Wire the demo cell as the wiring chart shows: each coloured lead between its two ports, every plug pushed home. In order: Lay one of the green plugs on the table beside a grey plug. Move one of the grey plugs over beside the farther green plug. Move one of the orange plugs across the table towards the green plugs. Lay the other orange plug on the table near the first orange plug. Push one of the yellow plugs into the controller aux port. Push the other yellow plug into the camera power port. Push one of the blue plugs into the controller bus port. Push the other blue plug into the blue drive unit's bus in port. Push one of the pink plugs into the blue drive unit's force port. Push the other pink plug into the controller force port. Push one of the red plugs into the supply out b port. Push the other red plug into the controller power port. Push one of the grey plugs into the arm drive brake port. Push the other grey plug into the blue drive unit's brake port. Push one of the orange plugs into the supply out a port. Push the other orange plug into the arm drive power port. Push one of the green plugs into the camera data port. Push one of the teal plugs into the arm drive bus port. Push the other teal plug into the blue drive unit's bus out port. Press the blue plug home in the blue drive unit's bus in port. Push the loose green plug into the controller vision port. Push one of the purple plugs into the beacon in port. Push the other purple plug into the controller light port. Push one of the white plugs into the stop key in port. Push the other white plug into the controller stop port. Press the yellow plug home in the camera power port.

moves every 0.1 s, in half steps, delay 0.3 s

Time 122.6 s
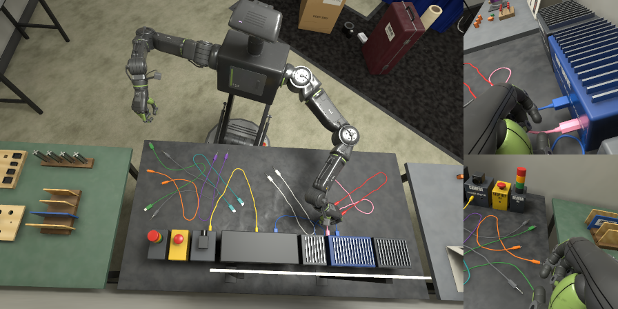C566 R426757407535593487465500406004t517533606i518561608m506544574r490540566l479539559e410740507 L626797300502592462400500495005t517468606i518438608m506456574r490459565l478460558e635742382

L537484577502592501500
L535488575499590502500
L531494562499574502500
L524496547499558502500
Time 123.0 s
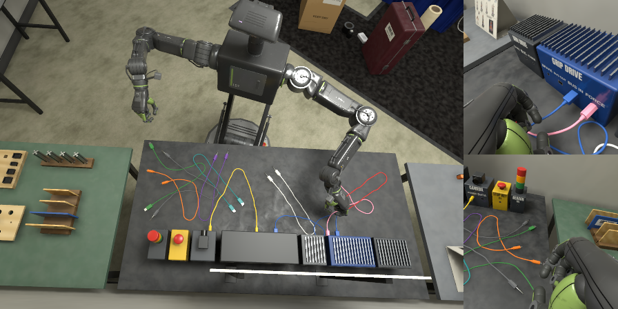C566 R426757407535593487465500406004t517533606i518561608m506544574r490540566l479539559e410740507 L630792313483593467411500545005t518467607i518439608m506457574r490460566l478460559e655733404

L520498536499550502500
L521500534500546500500
L521500532498542499500
L519500530498540499500
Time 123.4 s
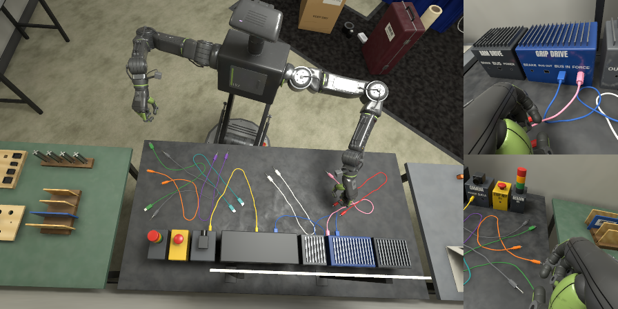C566 R426757407535593487465500406004t517533606i518561608m506544574r490540566l479539559e410740507 L635791327468593481449499586005t518467607i518439608m506457574r490460566l478460559e663722425

L517502531498538499500e504512524
L517502531500538500500e506526522
L514504534500544500500e505532516
L520508543501558498500e504536511
